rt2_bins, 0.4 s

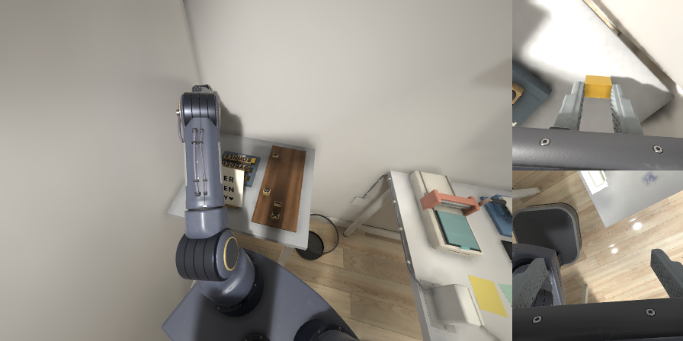R 296 -419 1235, 0 0 -100, 0 -100 0, 110. L 465 618 866, 0 0 -100, 49 87 0, 27. Base. Head 36 52. Camera 33 45 1483, 50 36 -79, 59 -81 0

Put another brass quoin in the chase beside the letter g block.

0 128 128 128 128 128 128 0 124 89 141 128 128 101 213 128 128 128 128 128
